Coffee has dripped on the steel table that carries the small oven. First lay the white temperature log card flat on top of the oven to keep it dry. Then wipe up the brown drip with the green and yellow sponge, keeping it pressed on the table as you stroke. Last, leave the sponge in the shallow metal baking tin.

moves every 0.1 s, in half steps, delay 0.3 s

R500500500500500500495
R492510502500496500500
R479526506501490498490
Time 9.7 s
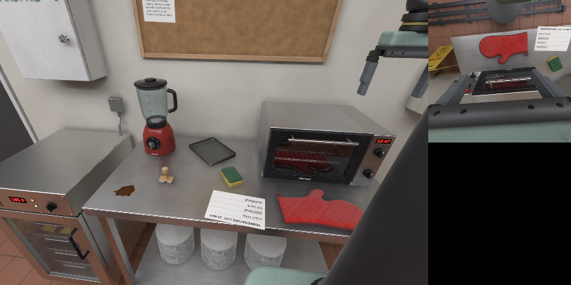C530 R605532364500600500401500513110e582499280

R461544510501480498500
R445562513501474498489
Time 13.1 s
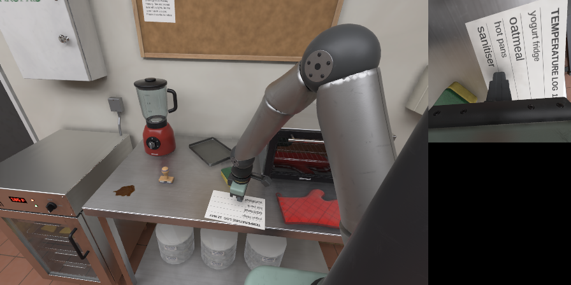C530 R528642385506598516463518409000e548509329

R500514500
R500500500
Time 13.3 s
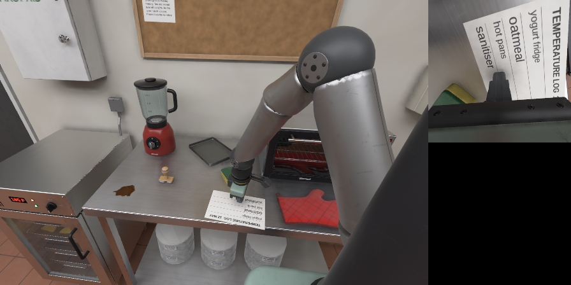C530 R528643385506598516463517409000e547510330

hold
hold
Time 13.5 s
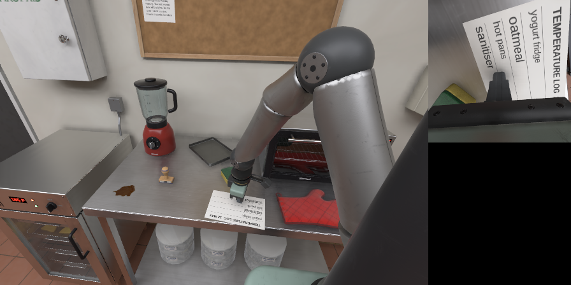C530 R528643385506598517463518409000e547510330

hold
hold
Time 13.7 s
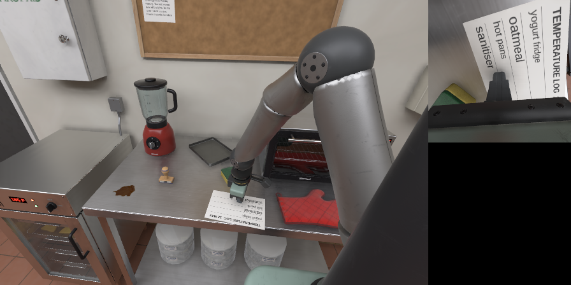C530 R528643385506598516463517409000e547510330

hold
R500504500
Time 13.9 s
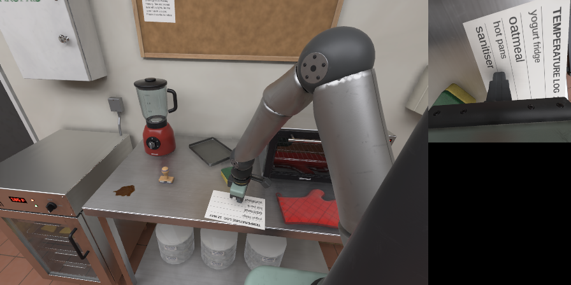C530 R528643385506598516463518409000e547510330

R500506500
R491506496
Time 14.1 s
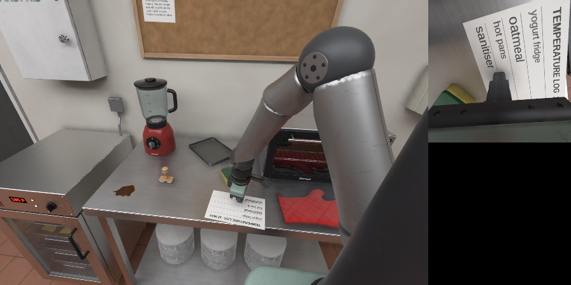C530 R528643385506598516463518409000e547510330

R479506493
R468506488
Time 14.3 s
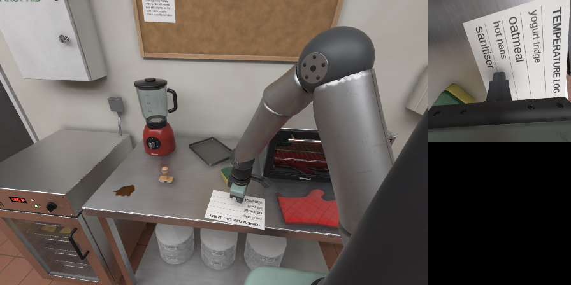C530 R528643385506598516463518409000e547510330

R461508486
R458508484
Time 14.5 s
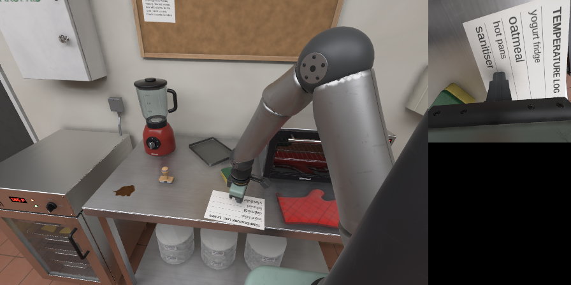C530 R527643384506598516463518409000e546510330

R458506482
R458508482
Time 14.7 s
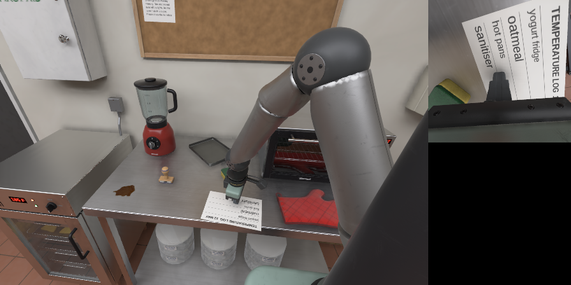C530 R523643383506598517463518409000e545510329

R458508484
R458508484
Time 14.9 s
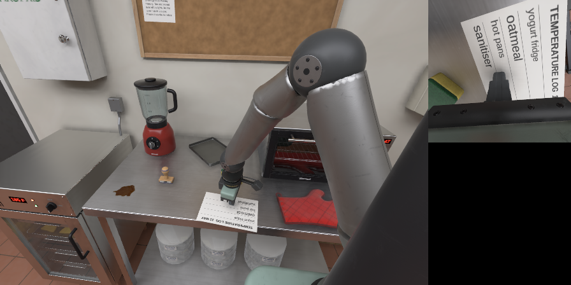C530 R519643381507598516463518409000e543511328

R458508484
R460506484
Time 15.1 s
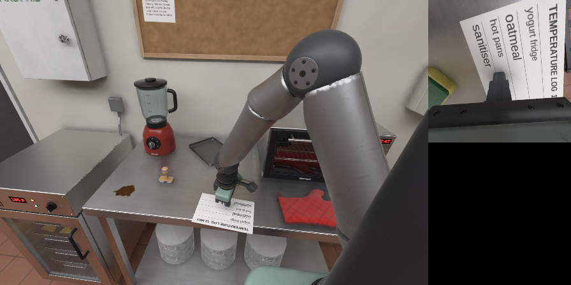C530 R515643379507598517463518409000e540511327

R458506484
R465508487
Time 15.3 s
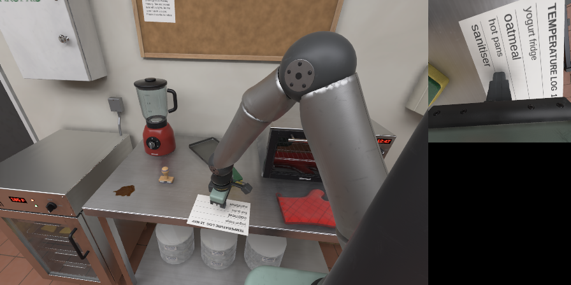C530 R511643378507598517463518409000e538511326

R475508490
R484506494
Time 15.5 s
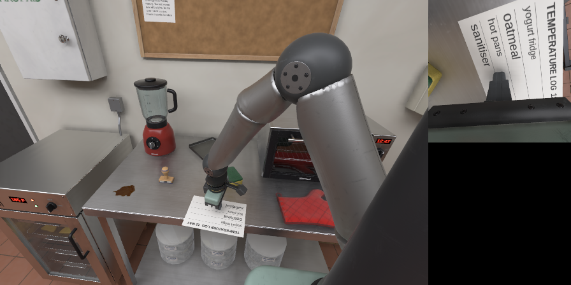C530 R506643376507598516463518409000e537512325

hold
hold
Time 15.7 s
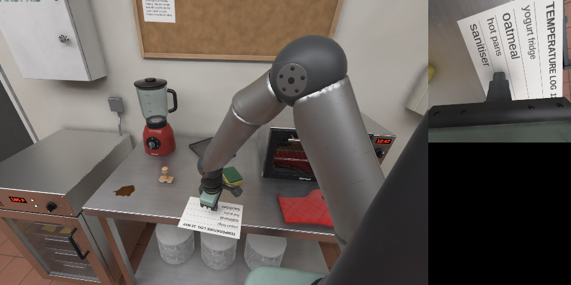C530 R503643375507598516463518409000e535513325

R497486497
R494468491502500499514
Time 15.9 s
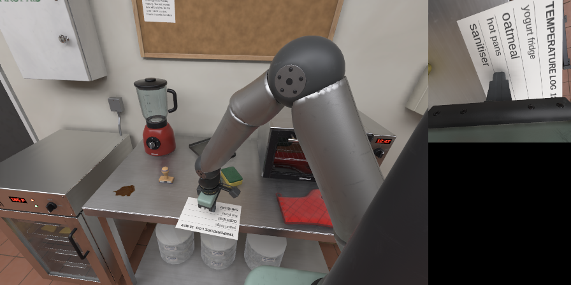C530 R502643374507598516463518409000e534513324

R492462477511500495508
R488470464523500492505
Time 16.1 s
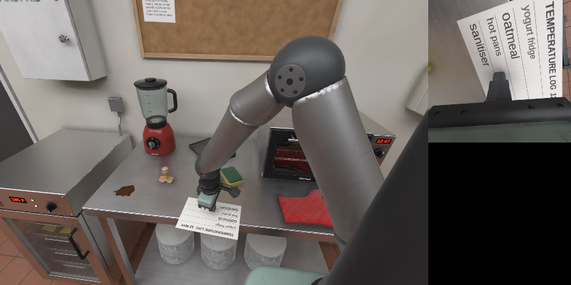C530 R502643374507598516463518409000e534513324

R486482456530500488500
R486490456534500487506
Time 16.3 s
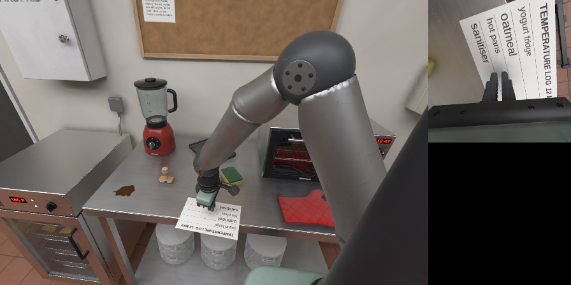C530 R501639373507598518463520409014e536511322

R484492457534500487500
R485492459530500488500
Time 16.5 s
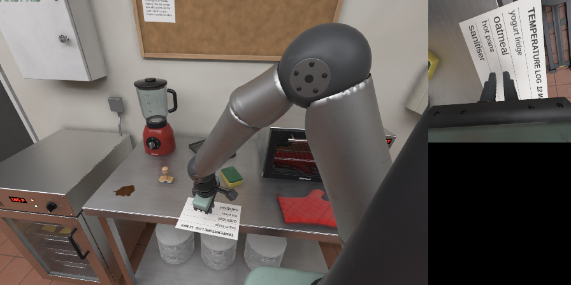C530 R499636368511595528465530411011e535509315

R491496475519502493500
R498498492507502496500e495502497
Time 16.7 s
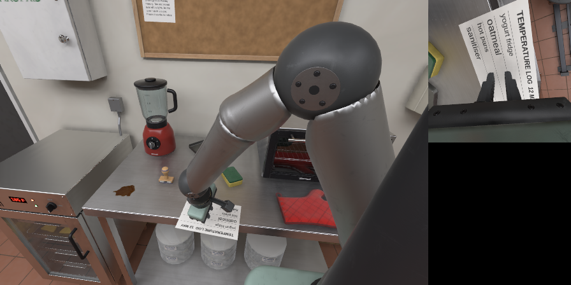C530 R498635363516590540467543416018e531509306

R500500500502500499506e507498517
R497498488509500495500e496502499
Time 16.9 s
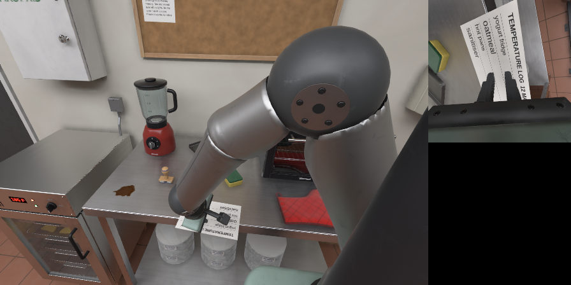C530 R496634359519585549469552421018e527510298

R492494469522500490500e478510471
R487494468521500492500e481510476
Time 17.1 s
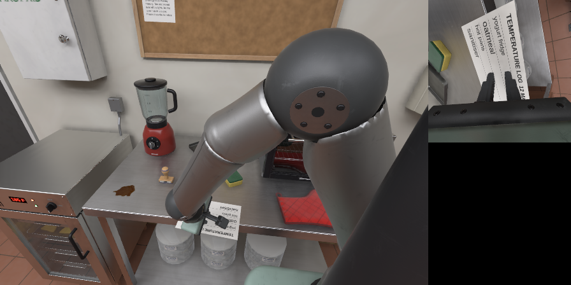C530 R496634358520584550469554422024e526511298

R494498485510500497500e495504505
Re505498526
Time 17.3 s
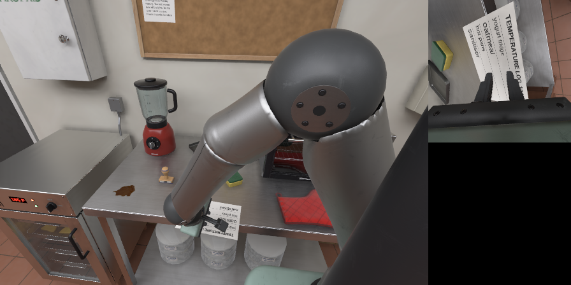C530 R496634356522581554470559425024e526511298

Re508498531
Re508498531
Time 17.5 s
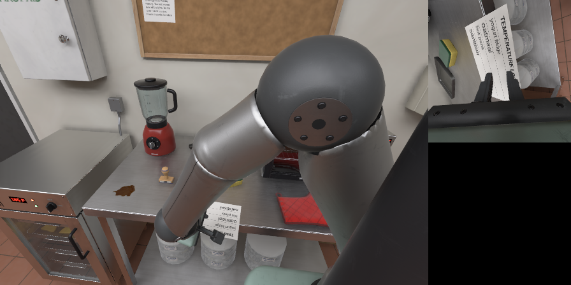C530 R494633353524576560471564429024e524512295

R498500492507500496506
R492498477520500490500
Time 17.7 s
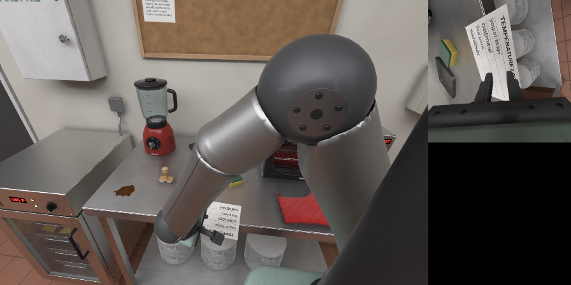C530 R494633353524576560471565429024e524512297

R490502470530500488500
R492508479534500487500
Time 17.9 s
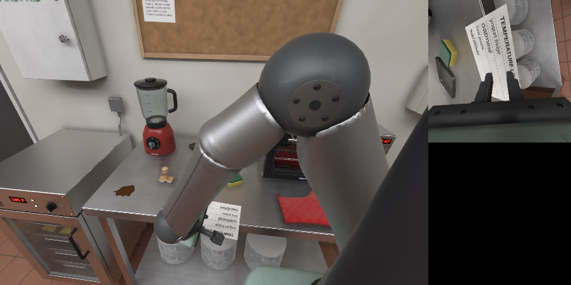C530 R494633353524576561472565430024e525512301

R495512489534500487500e437548475
R496516493534500487500e439554481
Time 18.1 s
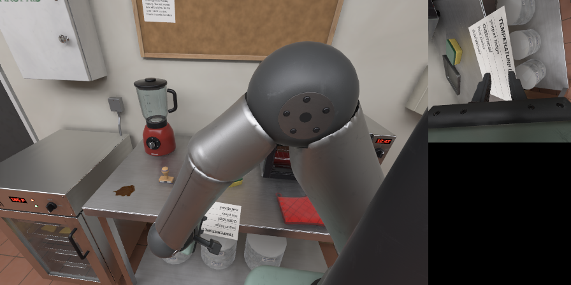C530 R493633350527569568475573436030e522513299

R498518494534500487500e437560475
R498518492534500487500e439564475
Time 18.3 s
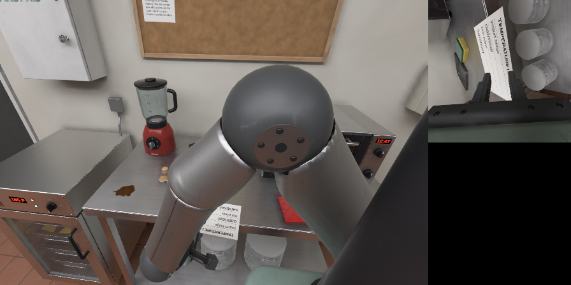C530 R493634348531558576479582447030e516518294

R498518494532500487500e442566485
R497518495532500487500e447570494
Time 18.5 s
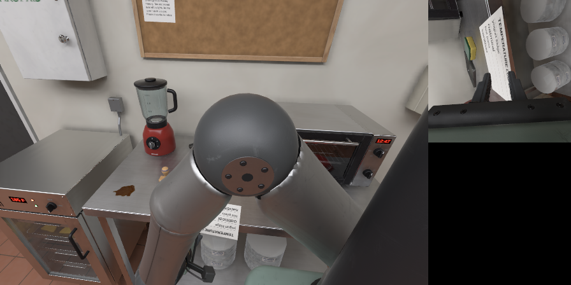C530 R492636347533546582483589458030e509524292

R496516493534500487500e450574499
R498516492532500487500e455576496
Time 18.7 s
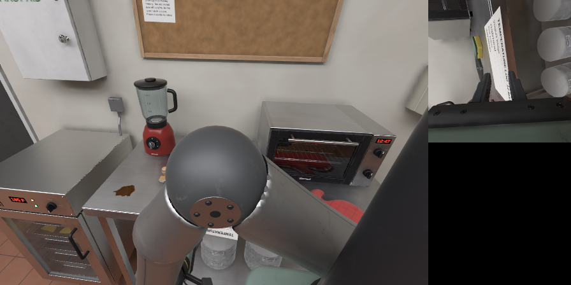C530 R492638347535533588487594469030e502531290

R499516498526500489500e463566493
R503516505518498491500e473550501
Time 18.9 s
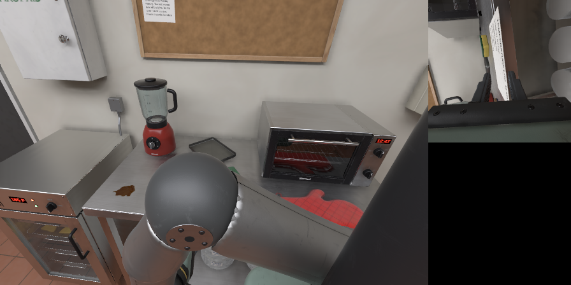C530 R492640346537520591492598481030e496539289

R505512509511498495500e484532509
hold
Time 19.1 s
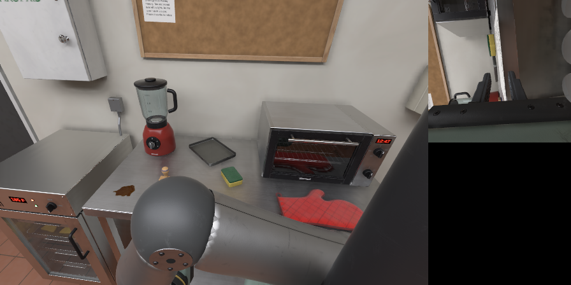C530 R491641345537508592497600493030e491547288

hold
R500500500
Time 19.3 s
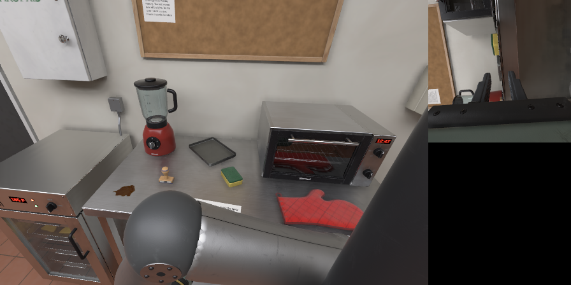C530 R492643346537501593500600499030e488553288

hold
R502500508500502500497
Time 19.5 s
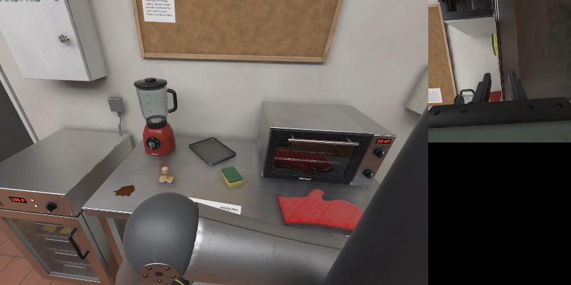C530 R492643346537500593500600500030e487554289

R507500519
R512500530500500500490
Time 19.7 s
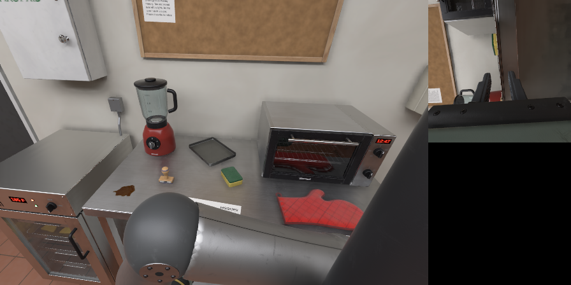C530 R492643346537500593500600500030e487554289

R514500536500498500495
R514500536
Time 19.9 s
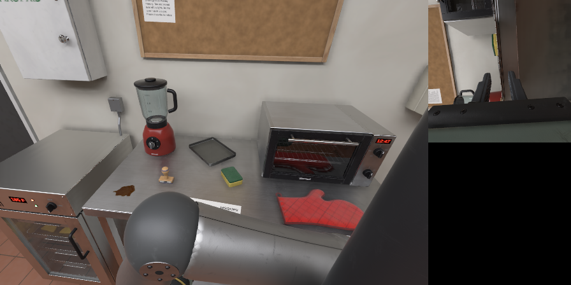C530 R492643348538500593500600500027e487554290

R513500534500500500496
R509500525
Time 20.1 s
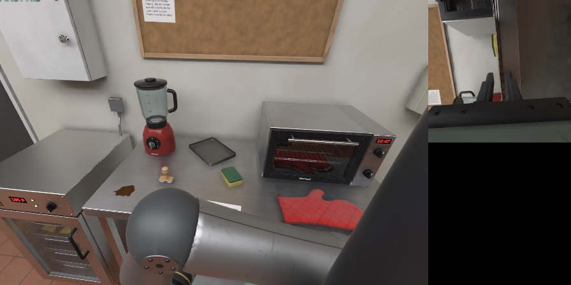C530 R494643351537500593500600500021e487554291

R503500510
hold
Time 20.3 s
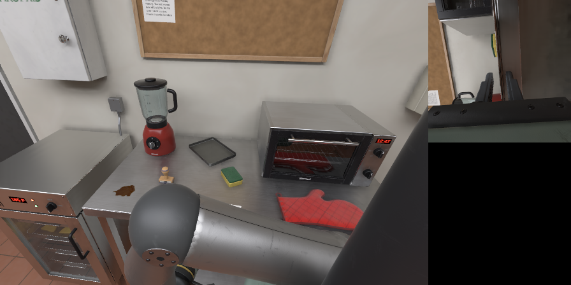C530 R495643355537500593500600500018e487554293

R502500499500500500482
hold
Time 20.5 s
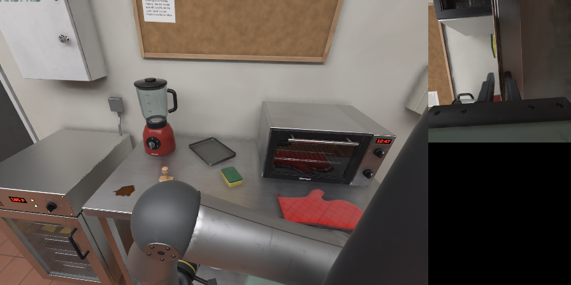C530 R496643358537500593500600500018e487554295

R500496500
R500478500
